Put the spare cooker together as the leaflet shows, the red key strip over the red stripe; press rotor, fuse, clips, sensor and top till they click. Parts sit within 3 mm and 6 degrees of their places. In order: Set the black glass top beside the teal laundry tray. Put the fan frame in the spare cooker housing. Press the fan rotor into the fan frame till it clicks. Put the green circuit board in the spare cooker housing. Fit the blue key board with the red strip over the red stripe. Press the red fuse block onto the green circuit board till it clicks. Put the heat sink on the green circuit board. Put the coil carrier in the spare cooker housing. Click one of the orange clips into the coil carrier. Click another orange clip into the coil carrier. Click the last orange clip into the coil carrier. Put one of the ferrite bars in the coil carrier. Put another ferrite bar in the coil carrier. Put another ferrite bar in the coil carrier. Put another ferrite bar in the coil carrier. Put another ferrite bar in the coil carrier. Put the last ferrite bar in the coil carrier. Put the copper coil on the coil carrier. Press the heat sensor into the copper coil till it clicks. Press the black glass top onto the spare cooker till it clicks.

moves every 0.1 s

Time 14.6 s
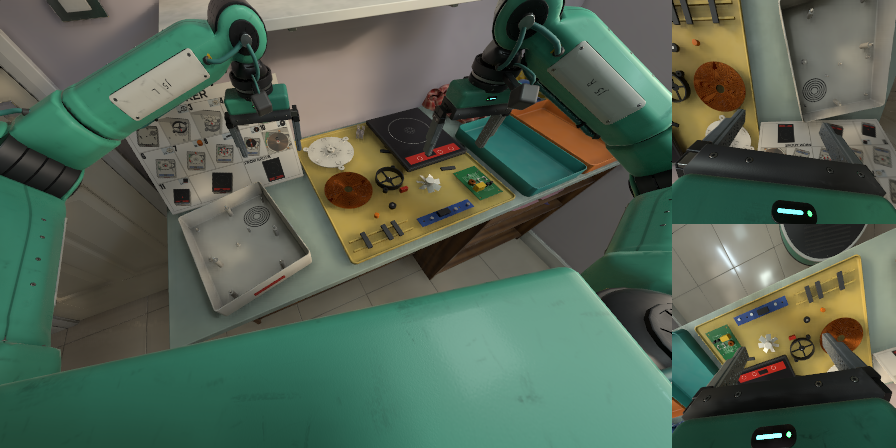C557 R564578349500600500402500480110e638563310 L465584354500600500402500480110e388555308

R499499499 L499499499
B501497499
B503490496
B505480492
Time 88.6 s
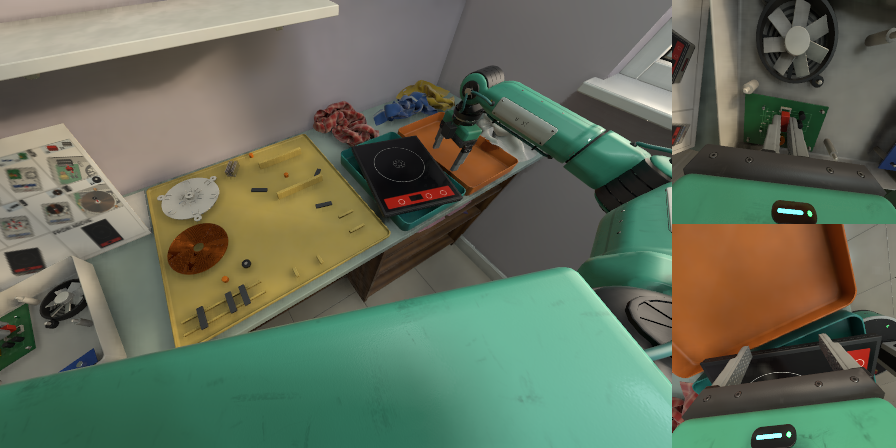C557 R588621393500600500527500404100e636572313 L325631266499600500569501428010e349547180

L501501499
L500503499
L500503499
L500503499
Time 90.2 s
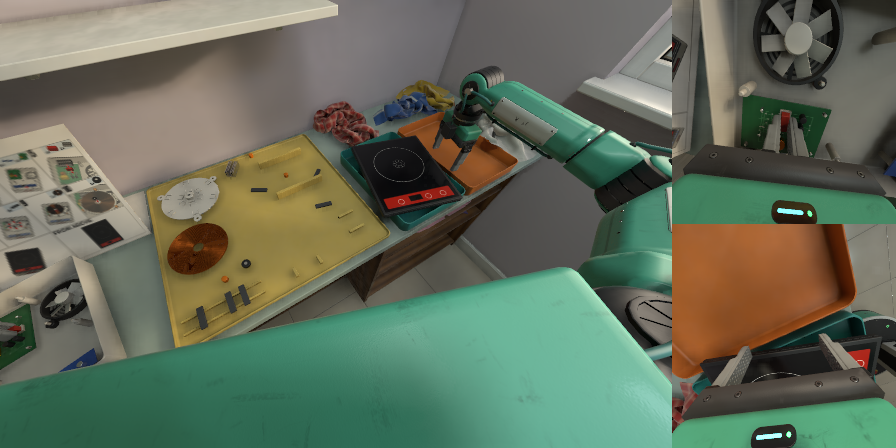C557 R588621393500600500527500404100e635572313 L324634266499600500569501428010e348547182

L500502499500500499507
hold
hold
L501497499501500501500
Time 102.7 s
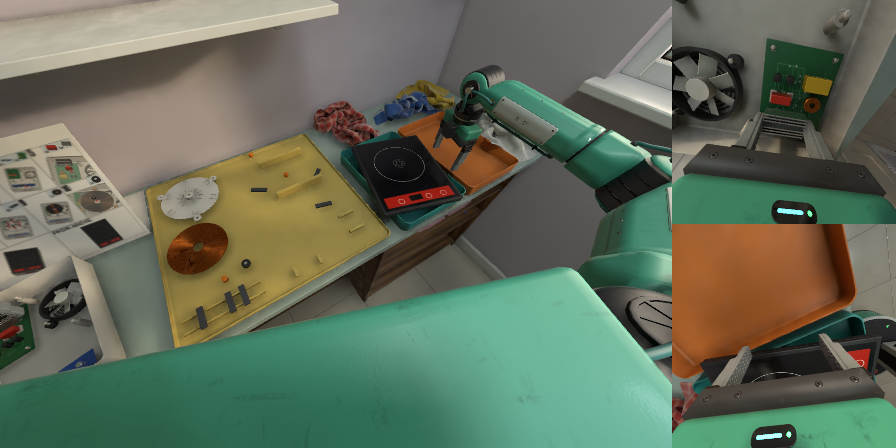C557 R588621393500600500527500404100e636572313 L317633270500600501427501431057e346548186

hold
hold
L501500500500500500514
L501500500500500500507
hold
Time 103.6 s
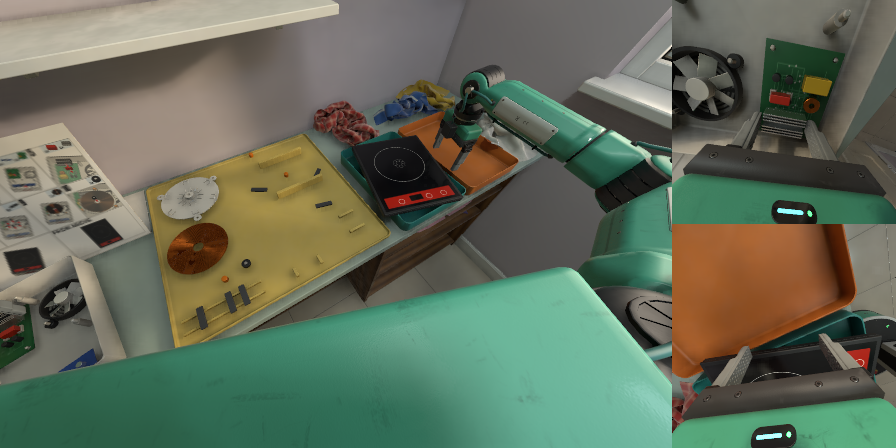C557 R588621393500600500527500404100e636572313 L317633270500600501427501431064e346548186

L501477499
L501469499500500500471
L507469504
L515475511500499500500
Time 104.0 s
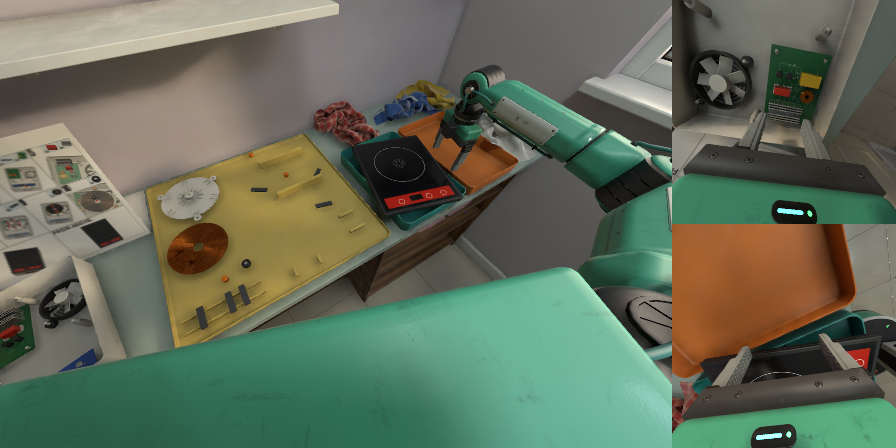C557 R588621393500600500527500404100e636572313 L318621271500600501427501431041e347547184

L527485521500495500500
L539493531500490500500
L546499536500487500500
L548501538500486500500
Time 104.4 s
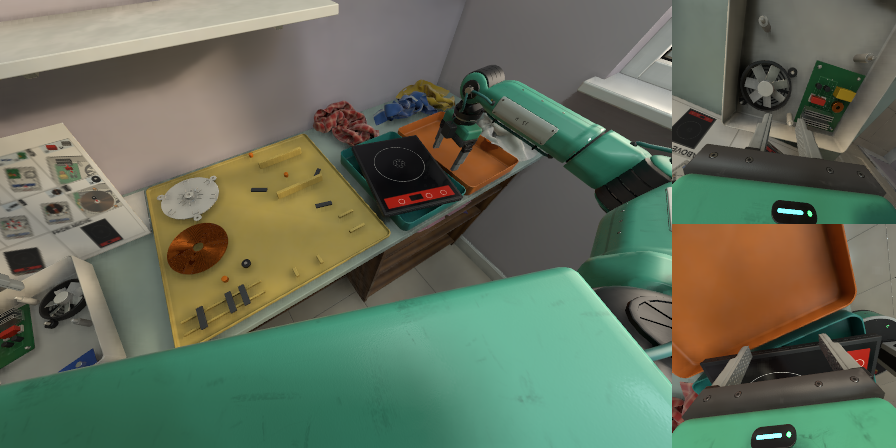C557 R588621393500600500527500404100e636572313 L333618283500600501437501422035e344549191

L547502540500486500500
L545503541500486500500
L543503544500486499500
L542502548500486499500
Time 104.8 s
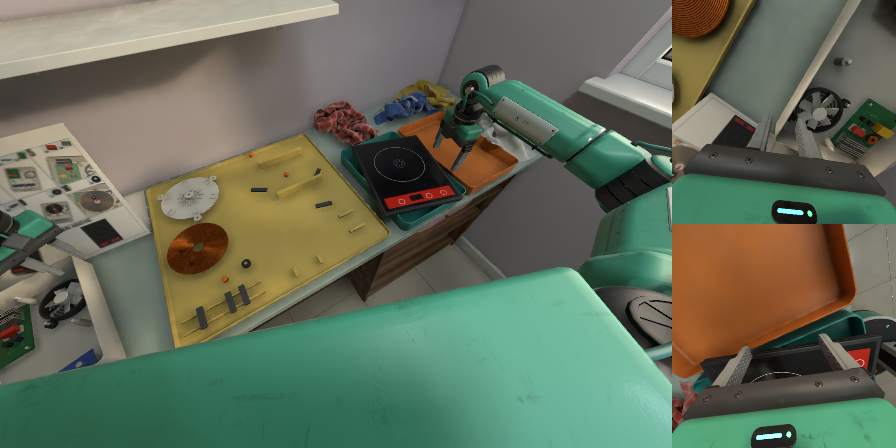C557 R588621393500600500527500404100e636572313 L353619302500600500455500411035e340556210

L539502550500486500500e497515560
L537503551501486500500
L534502551501486500500
L533503551500486500500
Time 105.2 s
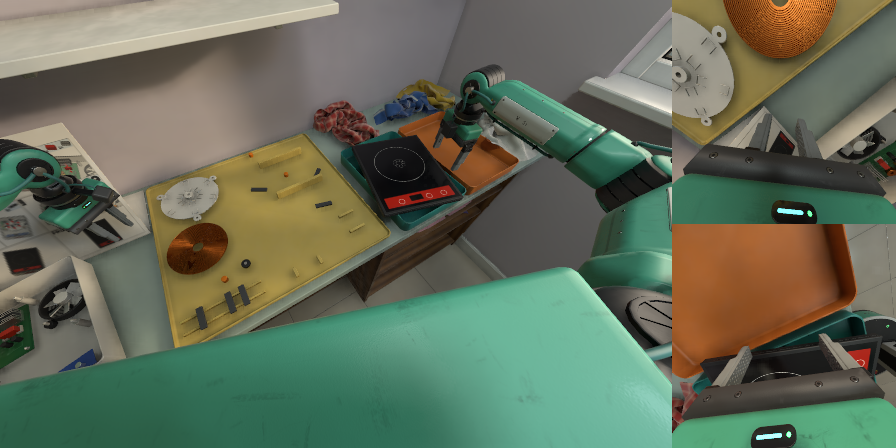C557 R588621393500600500527500404100e636572312 L369620324500600500475500403035e340562235

L530502553501486500500
L528501555501486500500
L525503553501487500500
L522505548501488500500
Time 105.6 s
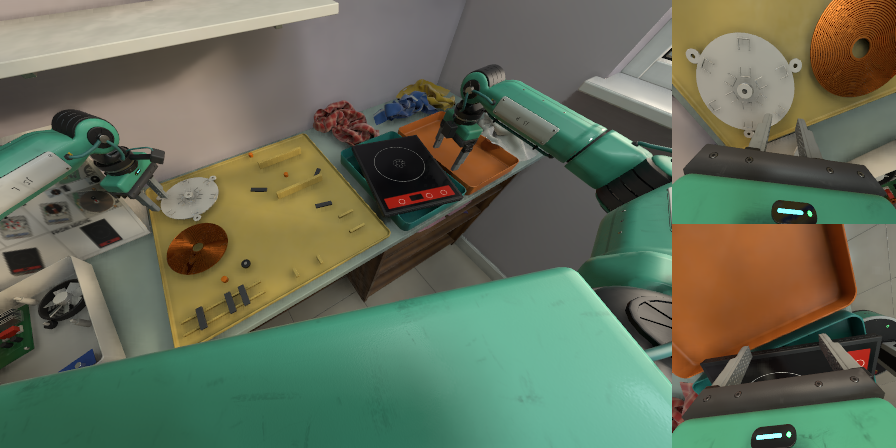C557 R588621392500600500527500404100e636572312 L381622348500600500496500400035e348567261

L518509539501492500500e521505541
L513514530
L507515518
L503513506
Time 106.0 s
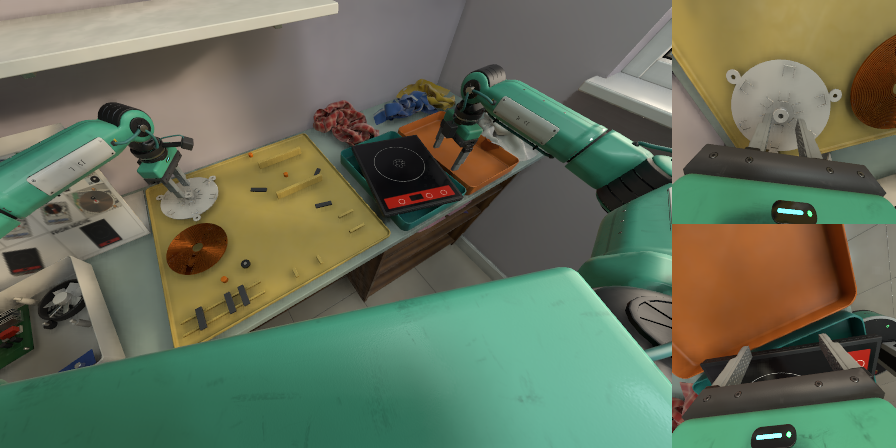C557 R588621392500600500527500404100e636572312 L387627362500600500503500400035e355569274

L500508500
hold
hold
hold
hold
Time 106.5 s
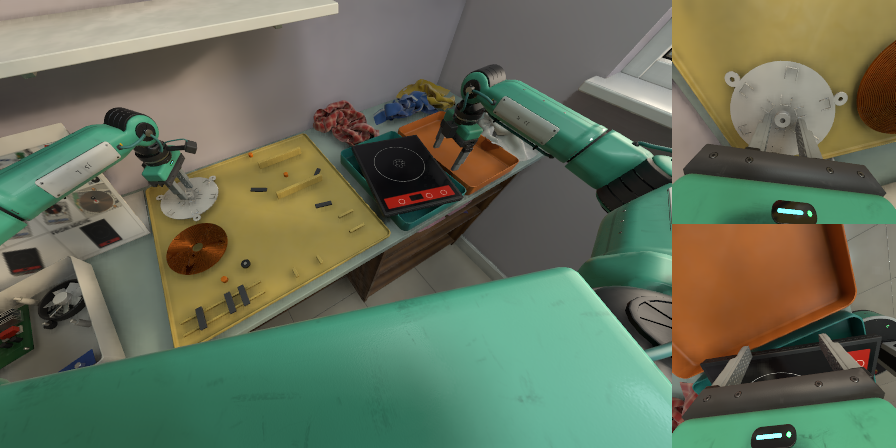C557 R588621392500600500527500404100e636572312 L387630362500600501503501400035e355570274

hold
hold
L499500499
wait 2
L499502500
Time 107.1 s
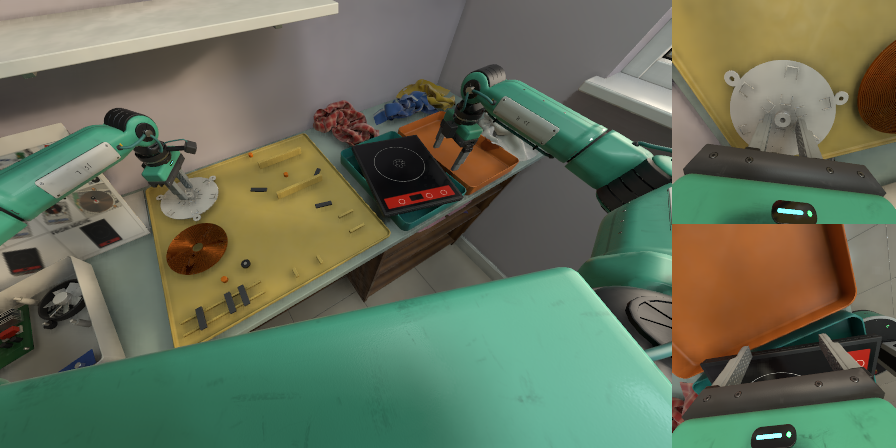C557 R588621392500600500527500404100e636572312 L387630362500600501503501400035e355570274

L498504500
L499507500
L499507500
L499506499
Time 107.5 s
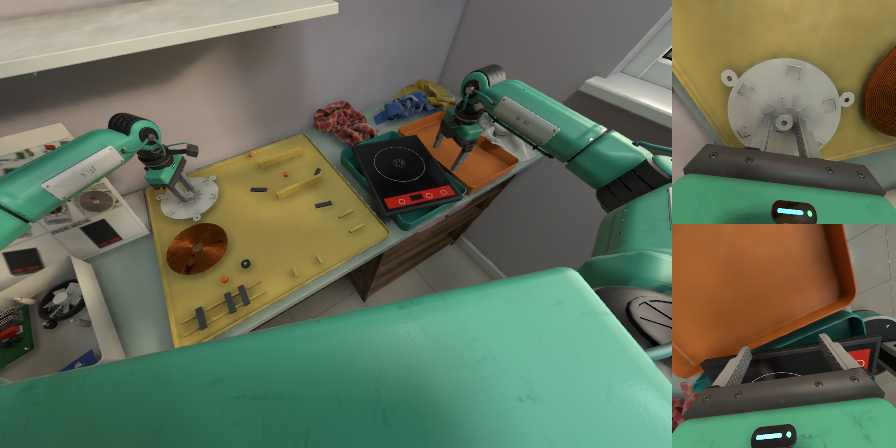C557 R588621392500600500527500404100e636572312 L386633363500600501503501400035e356572274

L499503499
hold
hold
L500499499500500500465
hold
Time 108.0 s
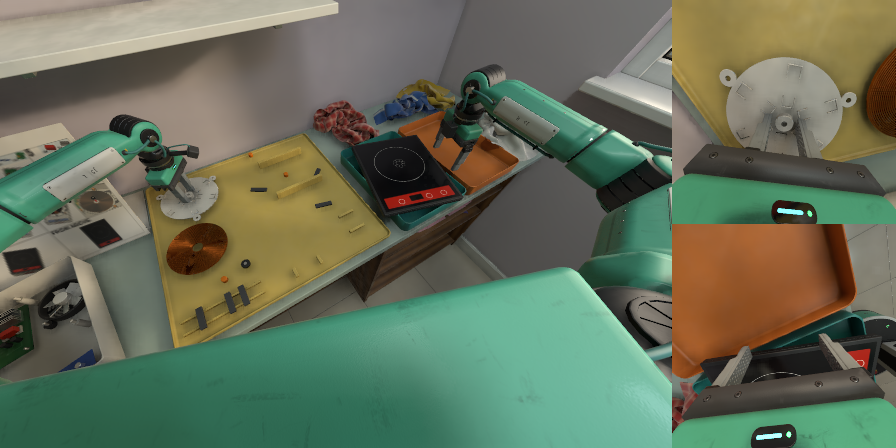C557 R588621392500600500527500404100e636572312 L386634363500600501503501400027e356572274

hold
hold
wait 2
L500491499
L501482498
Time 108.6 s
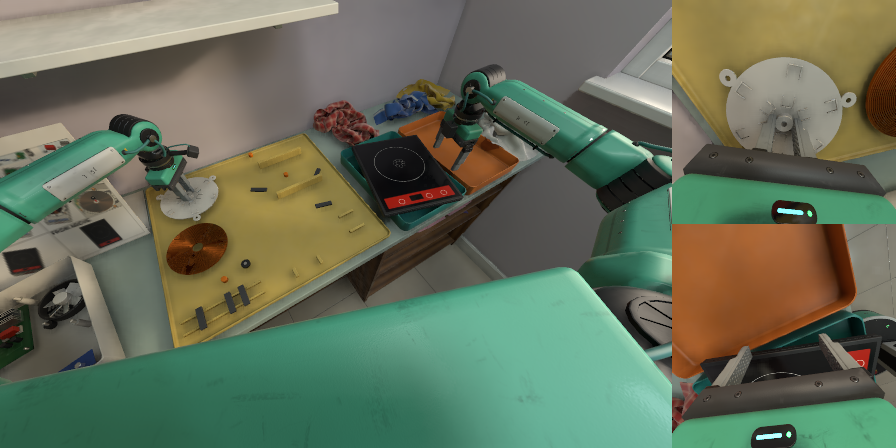C557 R588621392500600500527500404100e636572312 L386633363500600501503501400024e356571274

L502475496
L504474491
L510477478500502500500
L518482464500505500500
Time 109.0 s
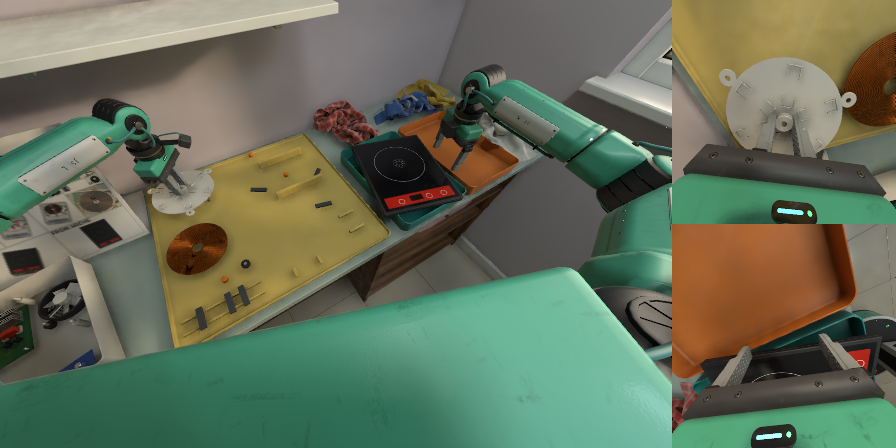C557 R588621392500600500527500404100e636572312 L389623358500600501501501400024e353568271

L524488452499509500500
L528492446499511500500
L528496446499511500500
L526497449499511500500
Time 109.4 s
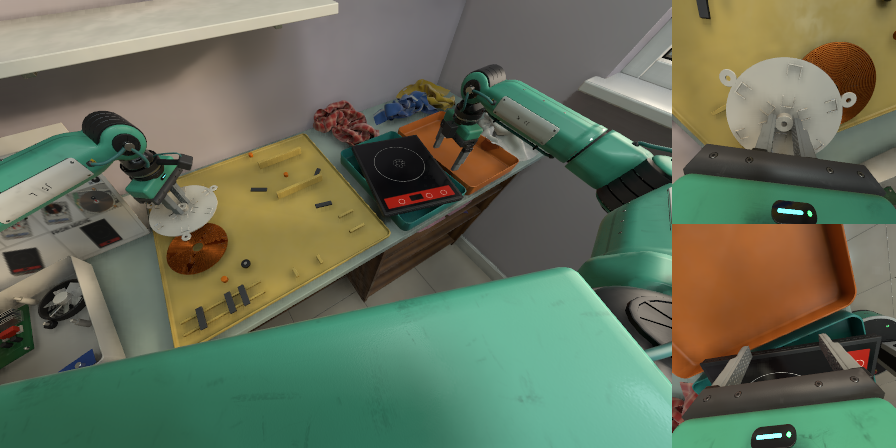C557 R588621392500600500527500404100e636572312 L399619340499600501489501401024e347567260

L520498455499510499500e491496479
L511498459500509499500e492494478
L494497456500510499500
L477497451499511500500
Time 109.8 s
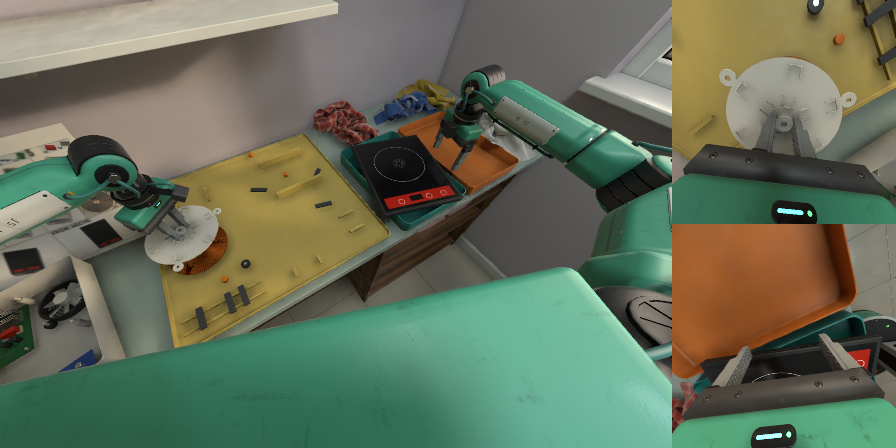C557 R588621392500600500527500404100e636572312 L404618318499600501472501404024e343564247

L464496450499512500500
L457496453499512500500
L452496457500512500500
L451496460500512500500
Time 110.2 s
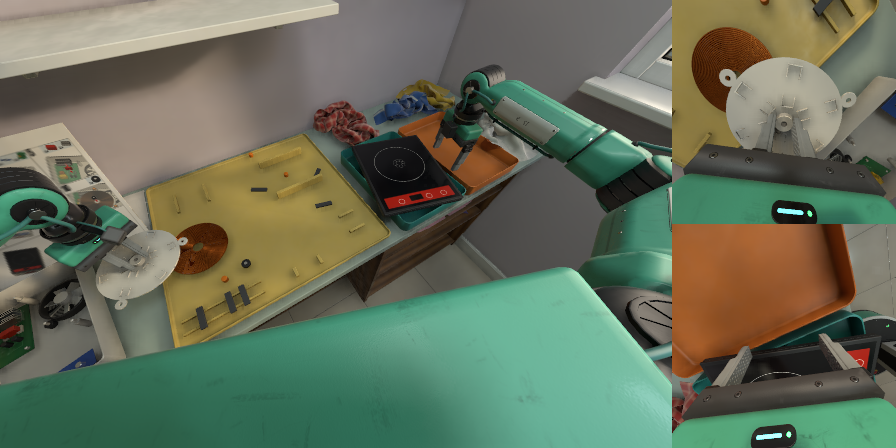C557 R588621393500600500527500404100e636572312 L387617298500600501455501411024e339558218

L449496462499512500500
L448497463499513500500
L448497464500513500500
L449497464500512501500e515489454
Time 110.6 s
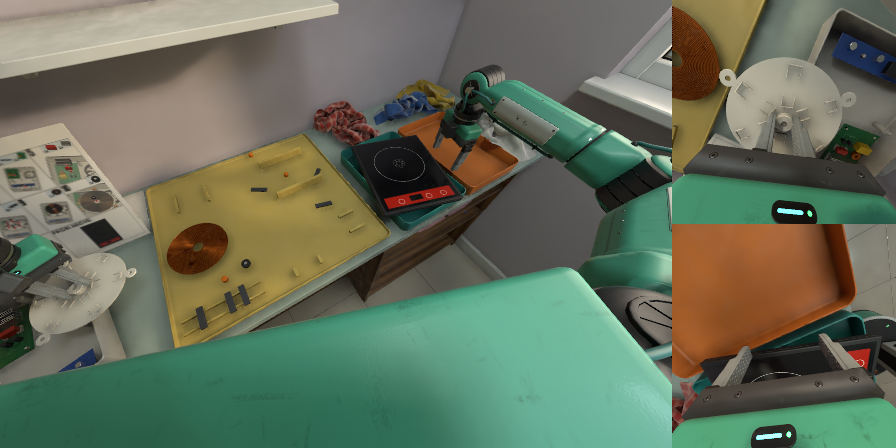C557 R588621393500600500527500404100e636572313 L364616282501600501439501421024e344549191

L451497466500511501500e515492463
L454499469500511500500
L461504473500507500500
L470509479
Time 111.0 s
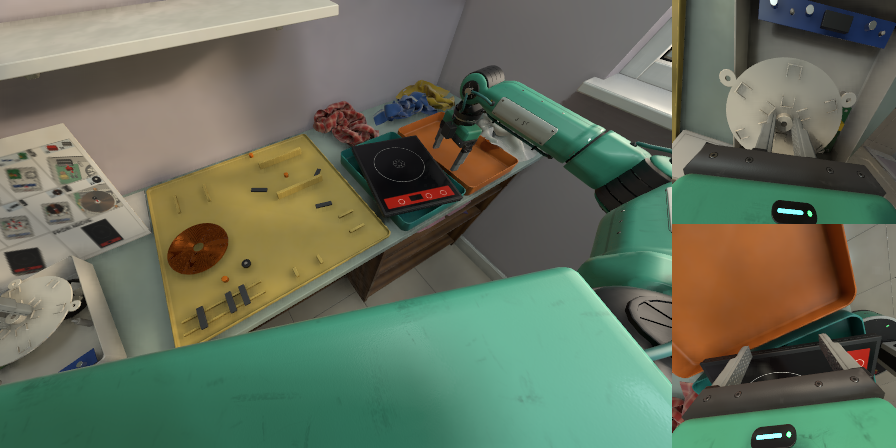C557 R588621393500600500527500404100e636572313 L345617269501600501428501431024e351546177

L482513487
L491515494
L497511498
L500506499
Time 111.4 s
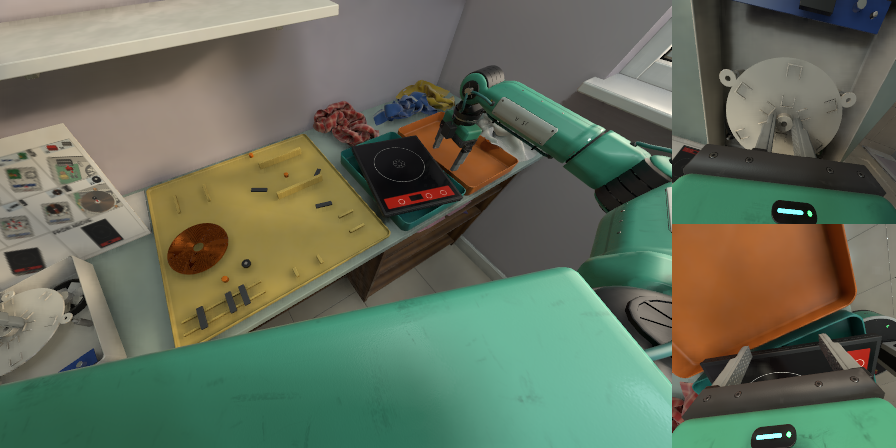C557 R588621393500600500527500404100e636572313 L339623266501600501428501431024e351545176

L501502499
L501501499
hold
hold
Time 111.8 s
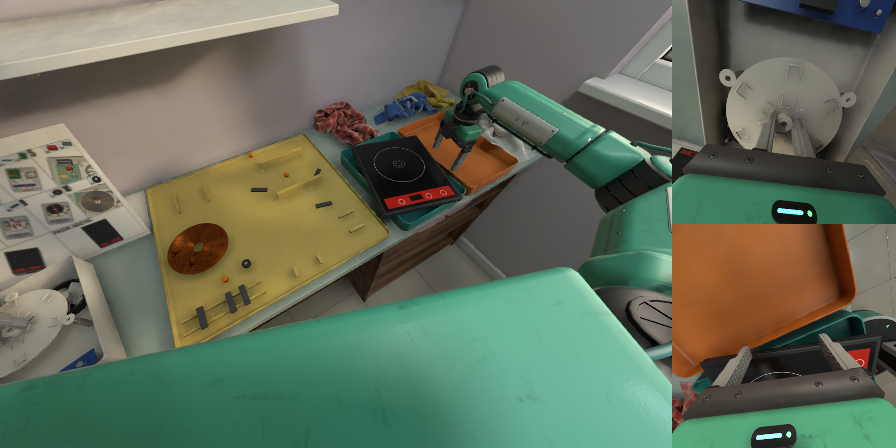C557 R588621393500600500527500404100e636572313 L339624266500600501428501431024e351545176

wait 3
L501499500
hold
hold
L501498499
hold
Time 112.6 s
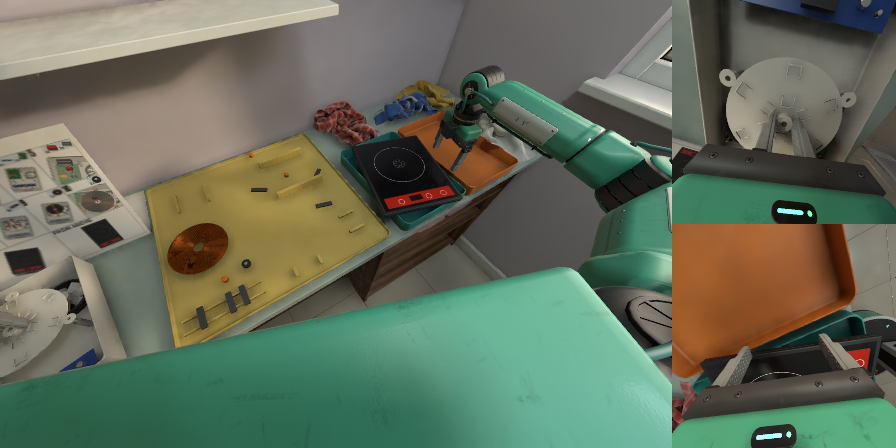C557 R588621393500600500527500404100e636572313 L339623266500600501428501431024e351545176

L501499499
L501500499500501500500
L500502498
L500502498
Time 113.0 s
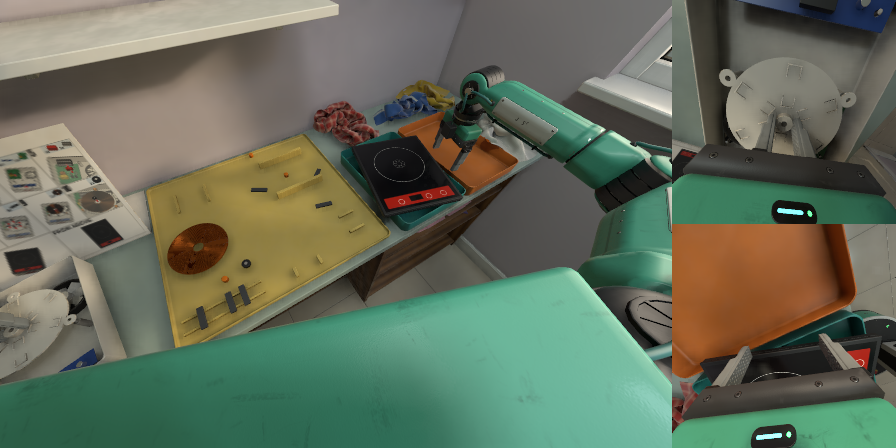C557 R588621393500600500527500404100e636572313 L339624266501600501427501431024e351545176

L500502498
L501502499
L501503499
L500503499
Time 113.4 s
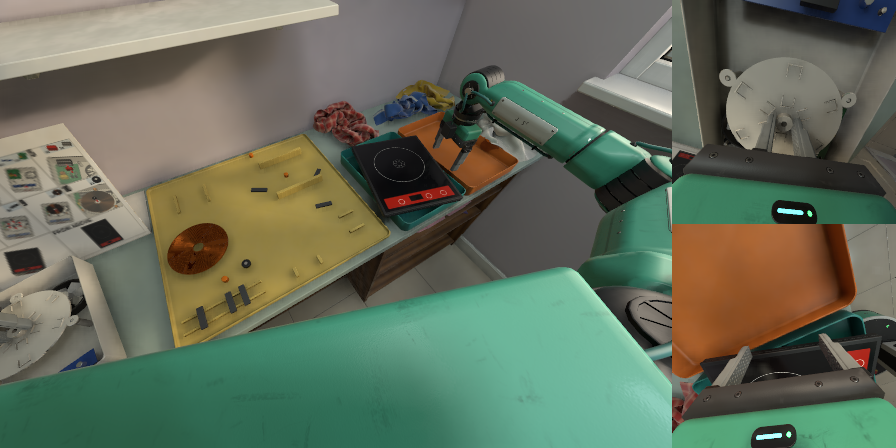C557 R588621393500600500527500404100e636572313 L339626265501600501428501431024e351545176

L500503499
L500503499
L501502499
L501502499
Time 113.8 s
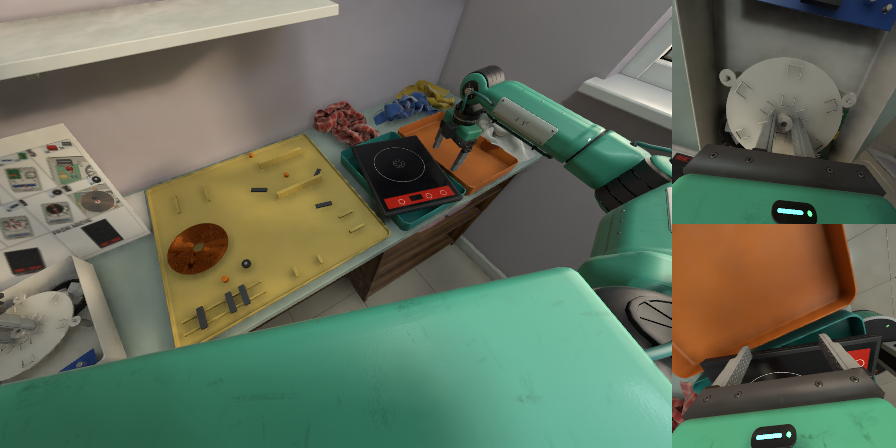C557 R588621393500600500527500404100e636572313 L339627265501600501428501431024e351545177

L501502499
hold
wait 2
L500501499500500500515
L500500499500500500508e500504499
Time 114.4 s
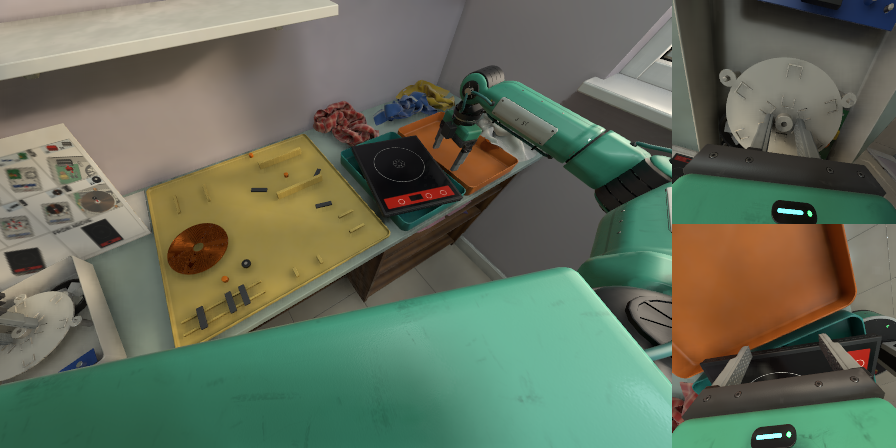C557 R588621393500600500527500404100e636572313 L339628266500600501428501431032e351545177

hold
L501500499
L501499499
L501492499
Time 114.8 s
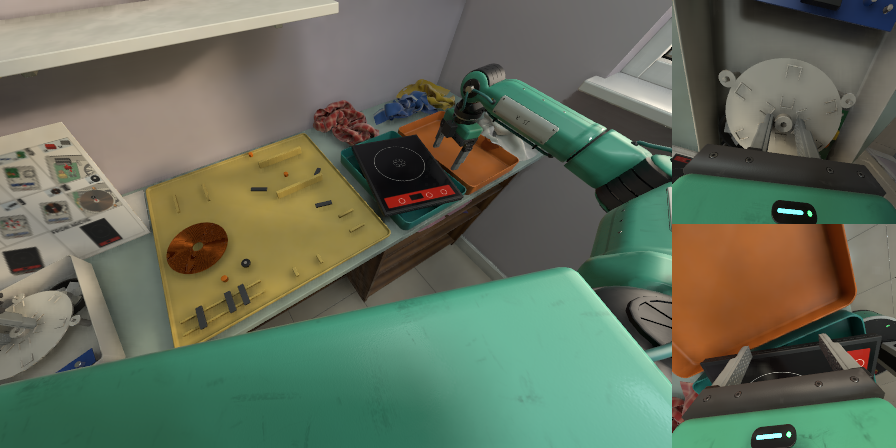C557 R588620393500600500527500404100e636572313 L339626265500600501428501431032e351545177

L501483500
L505478504
L512478511500500500493
L525484525500501500500
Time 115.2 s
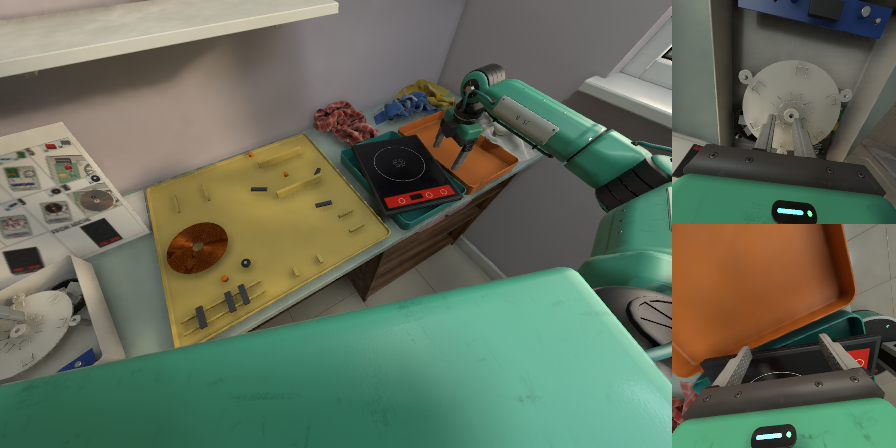C557 R588620393500600500527500404100e636572313 L343618269500600501428501431025e351545177

L537491537500502500500
L543498543500502500500
L544501545500502500500
L545502545500502500500
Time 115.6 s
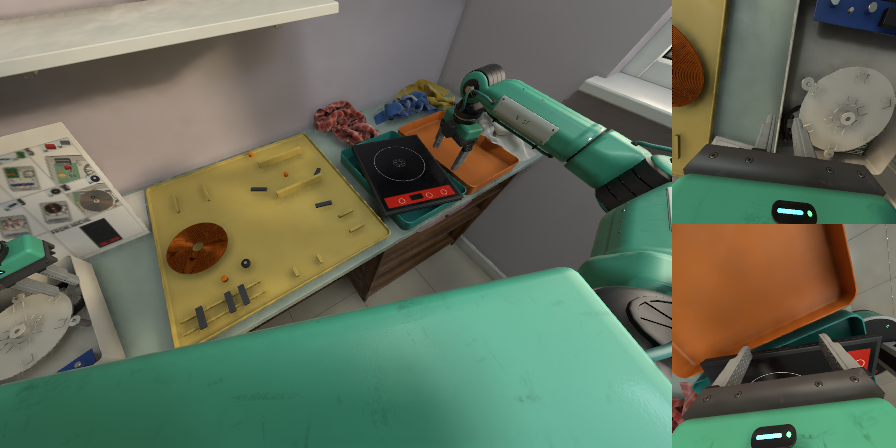C557 R588620393500600500527500404100e636572313 L361617288500600500425500433025e343550194

L544502544500503500500
L545502546501503500500e490517565
L546502546501503500500
L546501546
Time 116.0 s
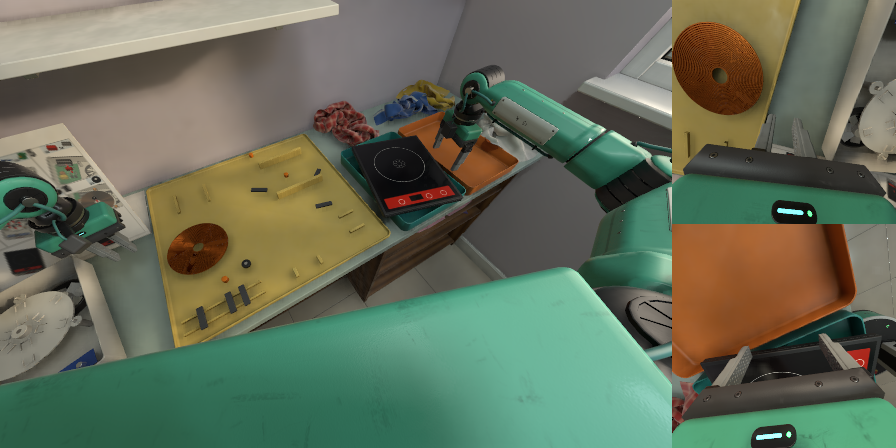C557 R588621393500600500527500404100e636572313 L378619306500600501423500436025e339559221

L546502545500502500500
L546501546500503499500
L545501546501503499500
L545501546501503500500e521508565
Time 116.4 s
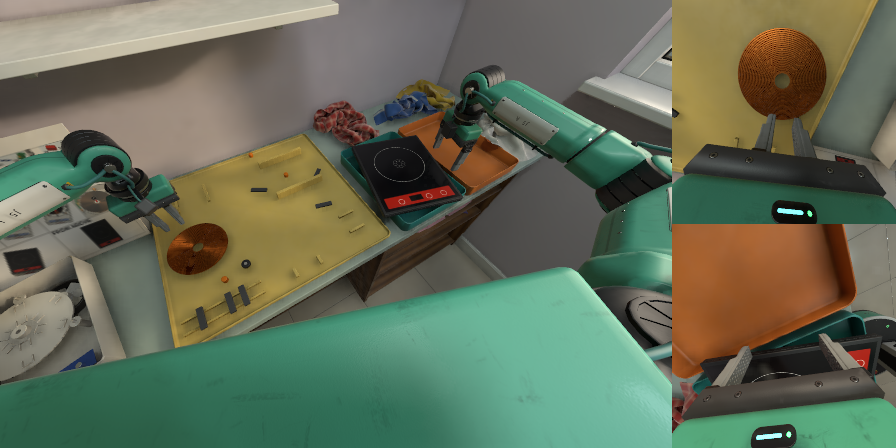C557 R588621393500600500527500404100e636572312 L398620326500600500421500439025e344566250

L545501546501503500500e526508563
L545501546e530508560
L546502545500502500500
L546502545500503500500
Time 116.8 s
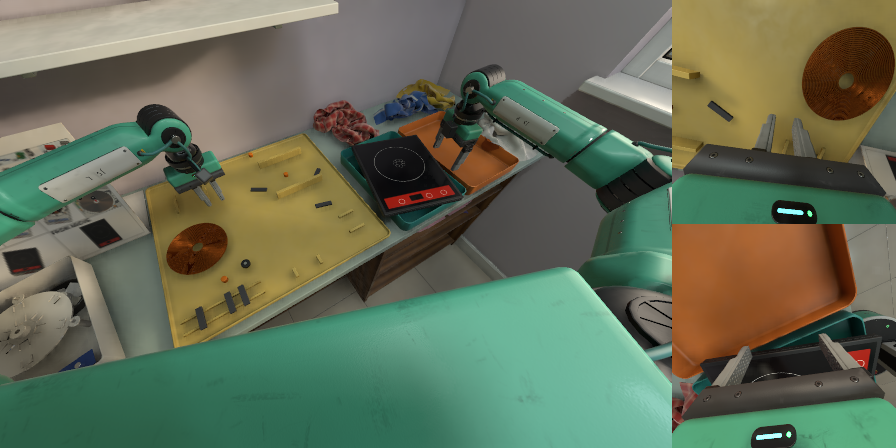C557 R588621392500600500527500404100e636572312 L420621349500600500418500442025e356568277

L545502545501503500500
L544502546501503500500
L544502546501503500500
L543502545501503500500
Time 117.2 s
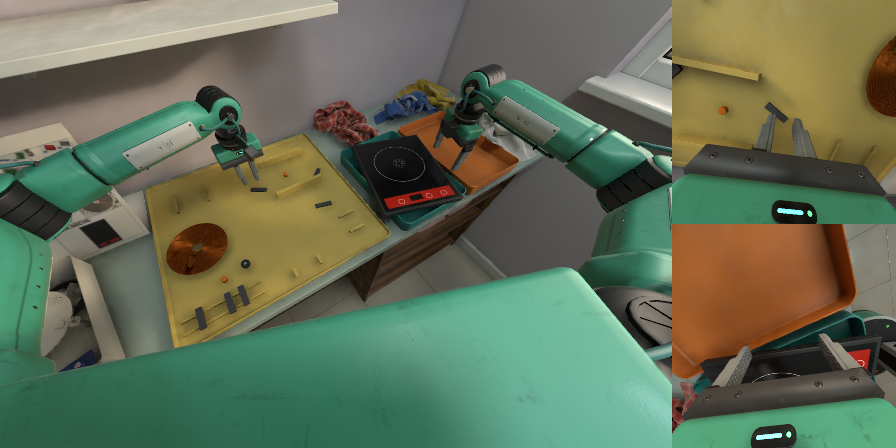C557 R588621392500600500527500404100e636572312 L438622367500600500416500445025e375569298

L542502543
L537504537501501499500
L530508530
L520513522502501500500
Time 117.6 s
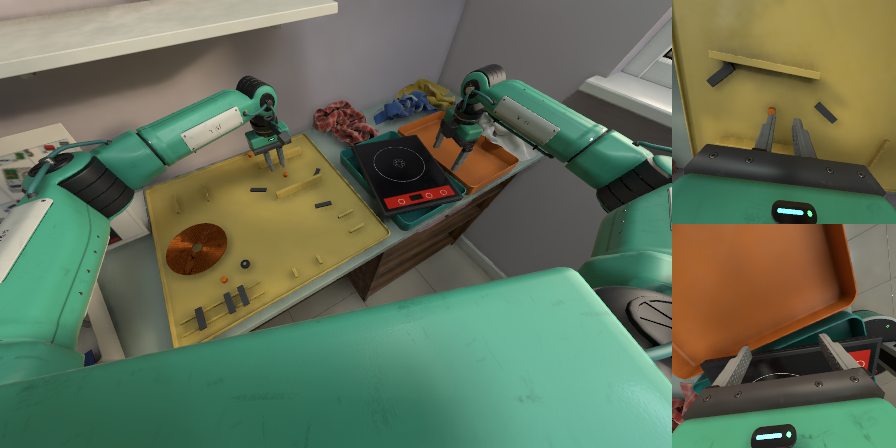C557 R588621392500600500527500404100e635572312 L455625385500600500415500447025e396570311

L513517516
L505517508
L500514502
L498508499
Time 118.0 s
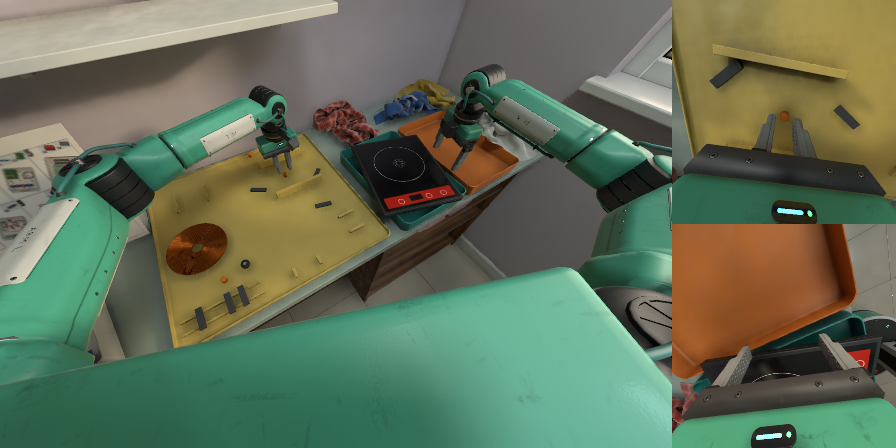C557 R588621392500600500527500404100e636572312 L458632388500600501415500448025e402572313

hold
L499499499500500500500
hold
hold
hold
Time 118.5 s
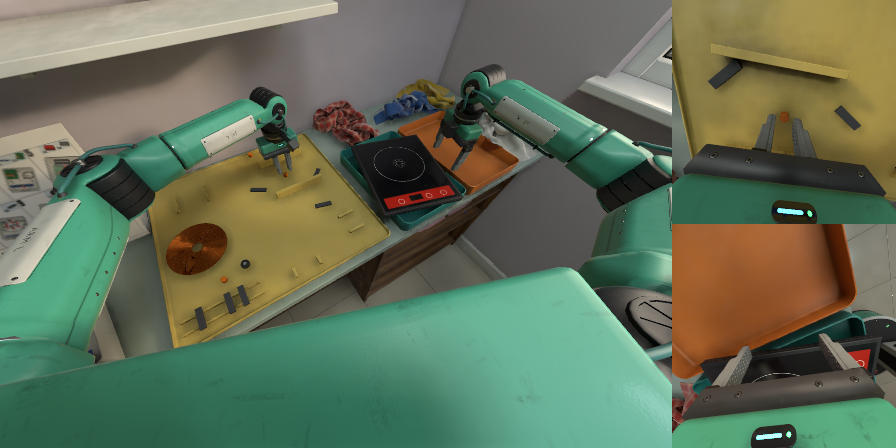C557 R588621392500600500527500404100e636572312 L458632389500600501415500448025e402573313

hold
L498498498
hold
L498499498
hold
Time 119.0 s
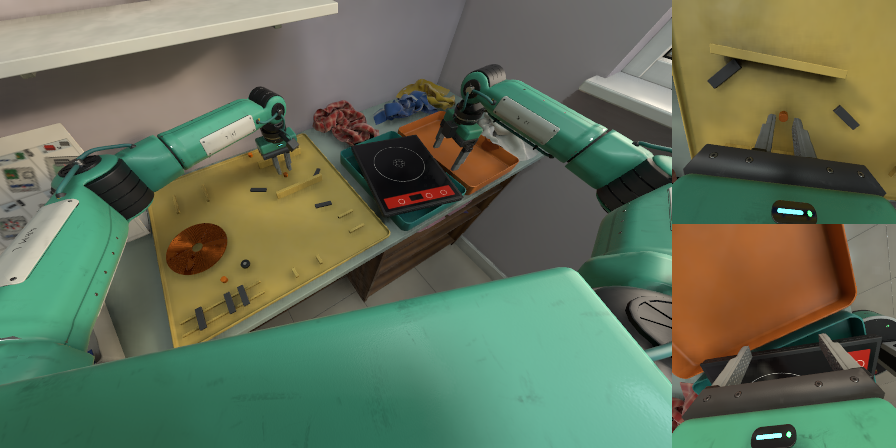C557 R588621392500600500527500404100e636572312 L458632388500600501415500448025e402573313

hold
hold
L500502499
L500506500
L500509500
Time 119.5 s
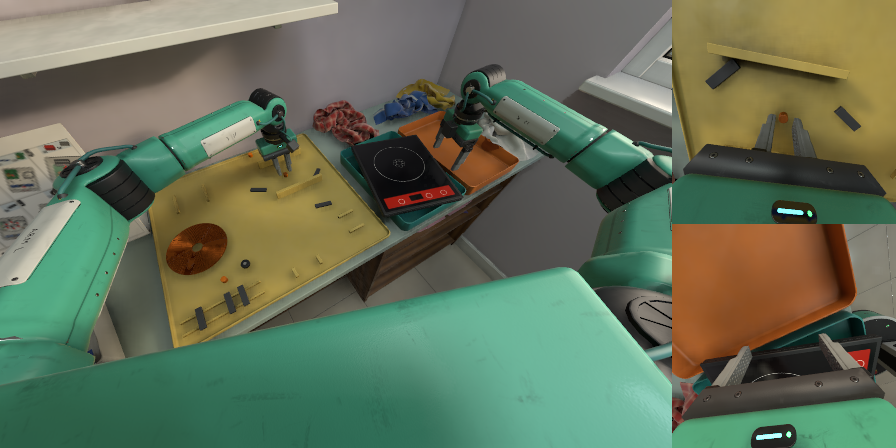C557 R588621392500600500527500404100e636572312 L458633388500600501415500448025e402573313

L499509500
L499507499
L500504498
hold
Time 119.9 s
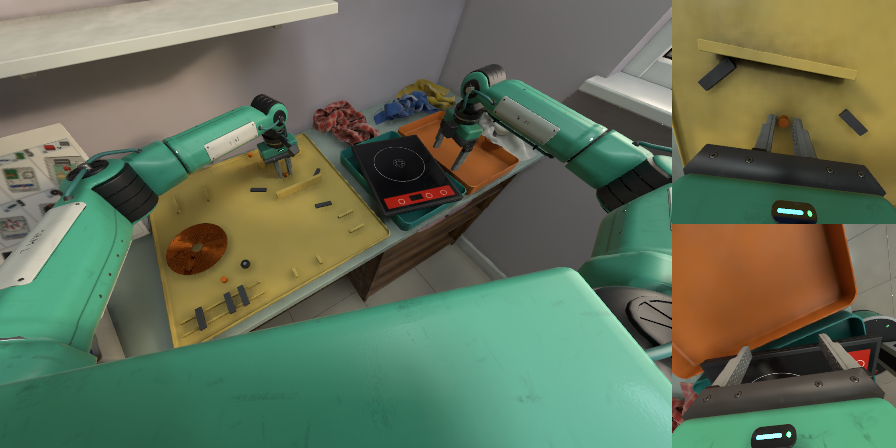C557 R588621392500600500527500404100e636572312 L457636389500600501415500448025e403575313

hold
L499499499500500500475
hold
hold
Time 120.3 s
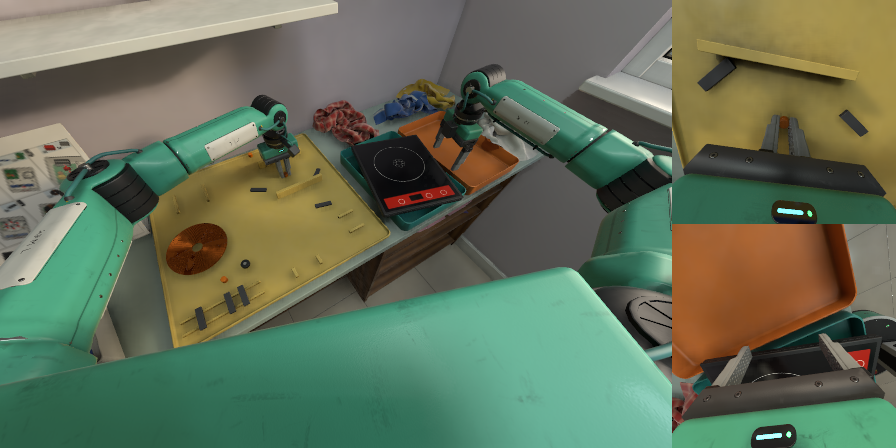C557 R588621392500600500527500404100e636572312 L458637389500600500415500448013e403575313

hold
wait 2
L499491499
L499482499
L499474498
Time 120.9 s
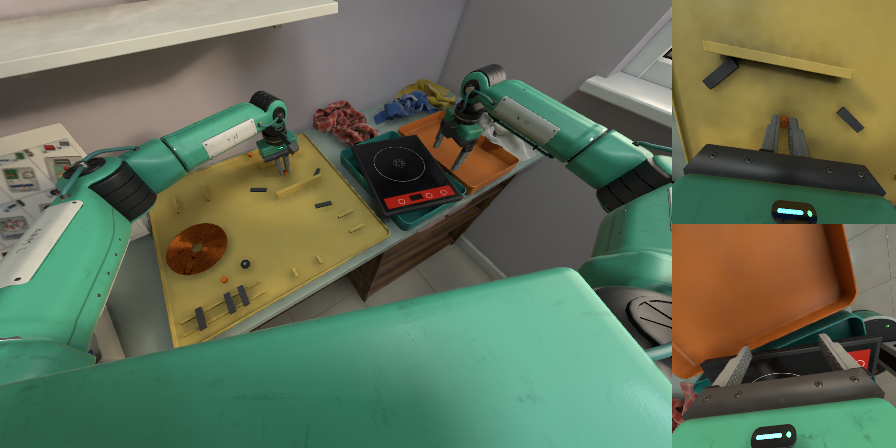C557 R588621392500600500527500404100e636572312 L458633389500600501415500448013e402573313

L497470495
L489473486
L480480475
L470486463
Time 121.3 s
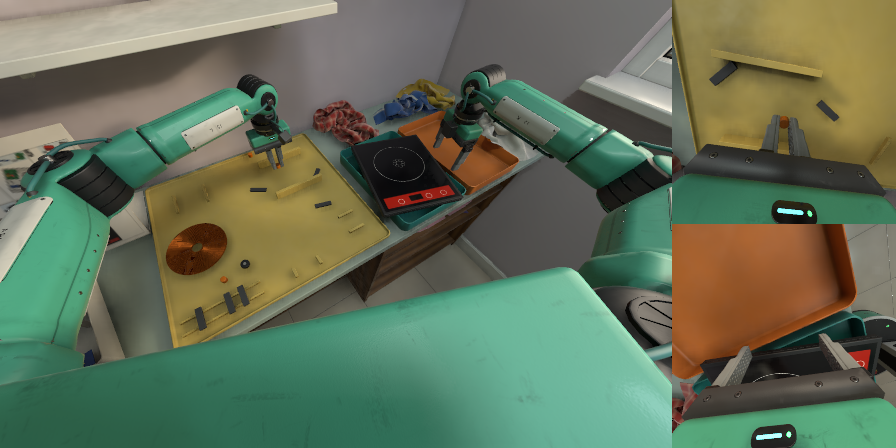C557 R588621392499600500527500404100e635572312 L454623385500600501415500448013e394569310

L462491454
L459495450
L459497449
L460497449
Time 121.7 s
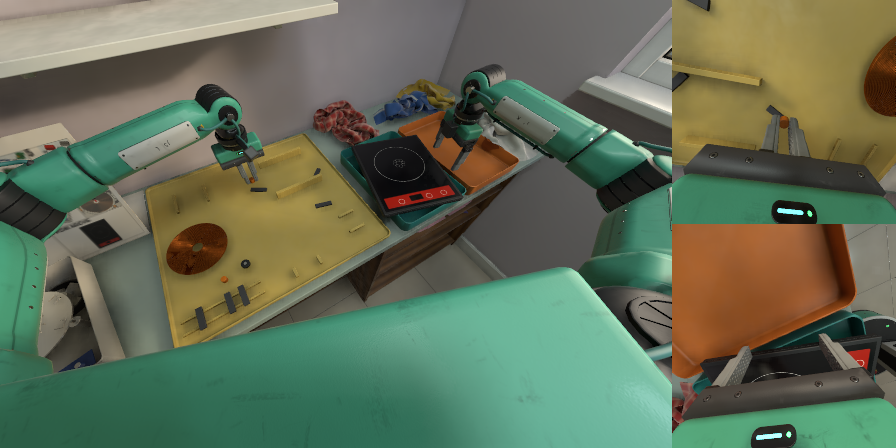C557 R588621392500600500527500404100e636572312 L439620366500600501415501448013e372568295

L460497450
L459498449
L458499449
L458498449
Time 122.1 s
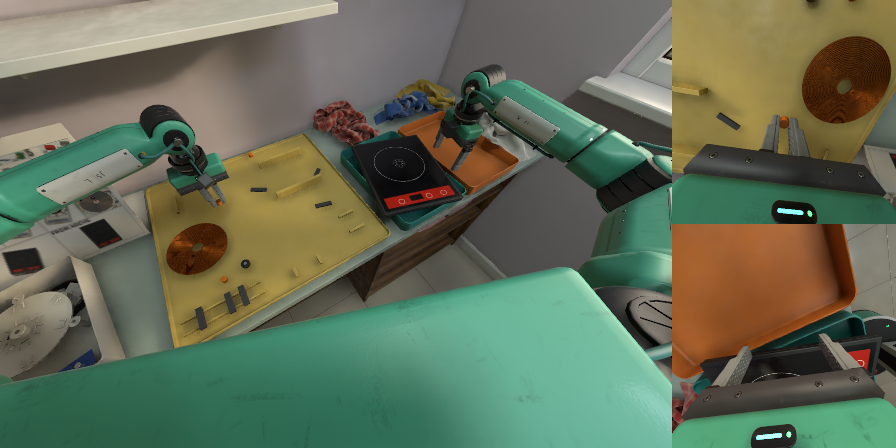C557 R588621392500600500527500404100e636572312 L420619341500600501415501448013e355567274

L459497449
L459497448
L460497449
L460497449
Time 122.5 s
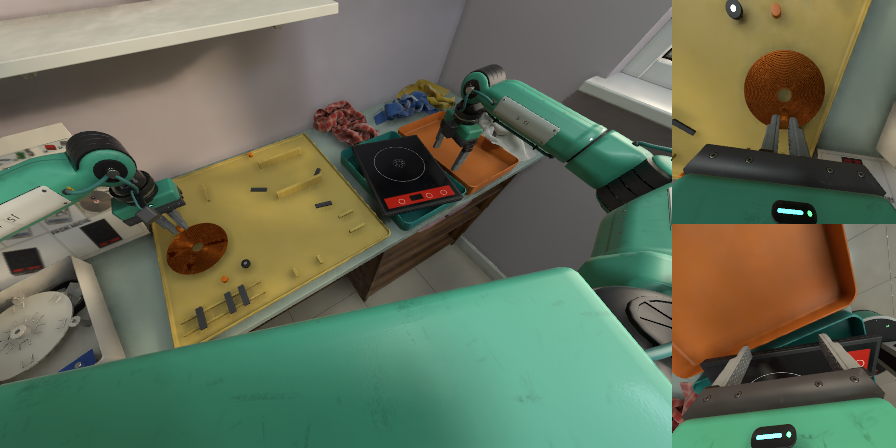C557 R588621392500600500527500404100e636572312 L402617320500600501415501448013e343564247

L461497450
L461496450
L460496450
L460497450
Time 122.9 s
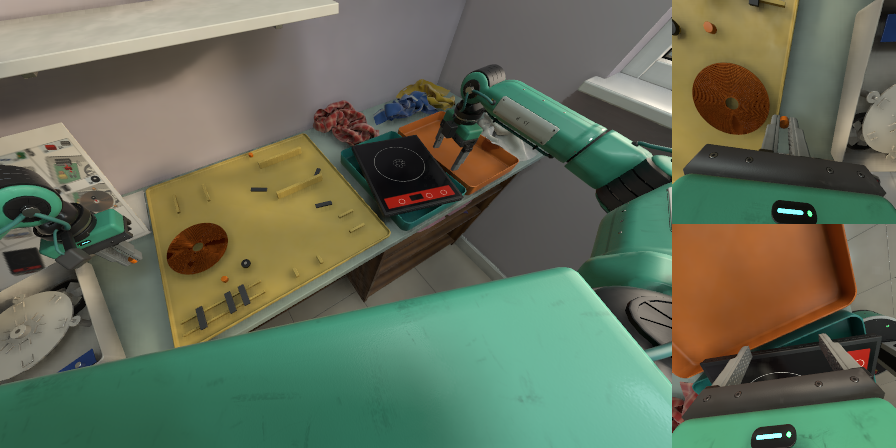C557 R588621393500600500527500404100e636572312 L387616301500600501415501448013e339557216

L461498451
L463499455
L467500460
L472504466e514490458
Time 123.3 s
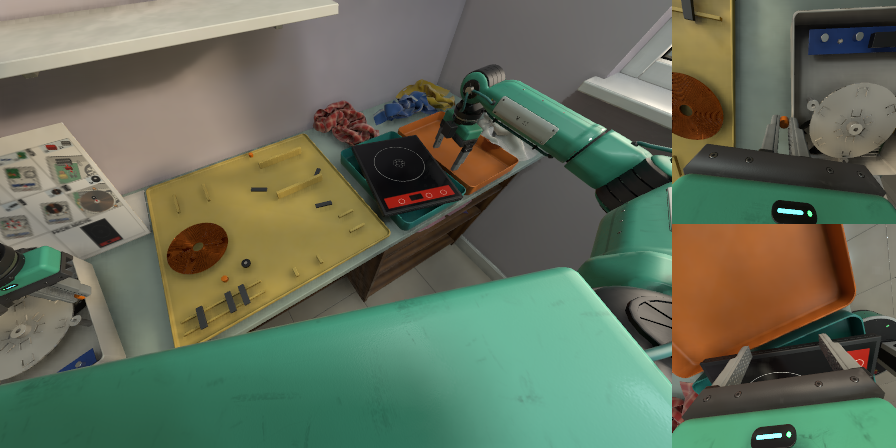C557 R588621393500600500527500404100e636572313 L369616279500600501415501448013e345549190

L477509472e512493468
L486513483
L494515491
L498511497
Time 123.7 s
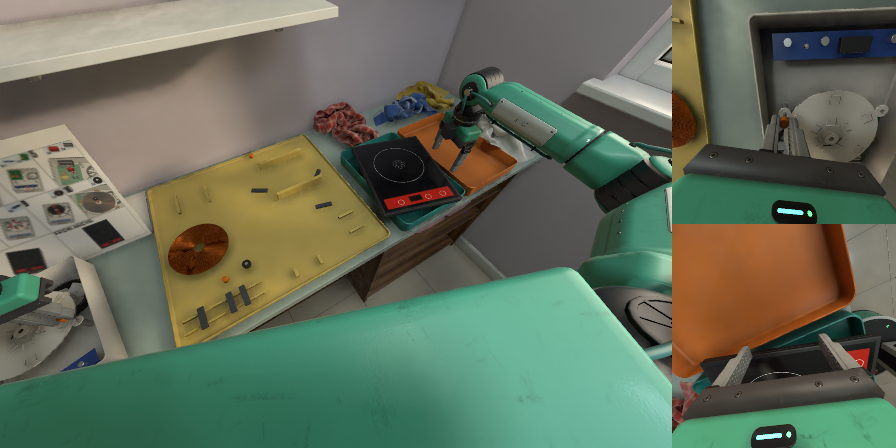C557 R588622393500600500527500404100e636572313 L362623271500600501415501448013e349547181

L500506499
L500503499
hold
L501500499
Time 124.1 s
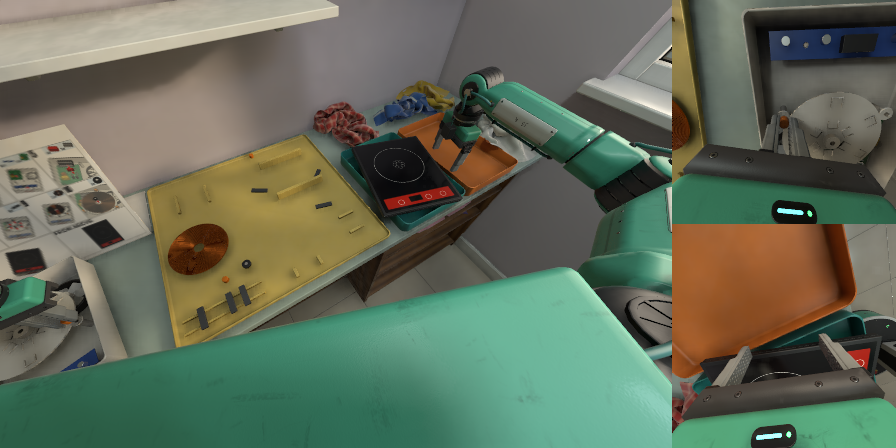C557 R588622393500600500527500404100e636572313 L362625271500600500415500448013e349547181

L501500500
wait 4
L501499499
hold
L501499499
hold
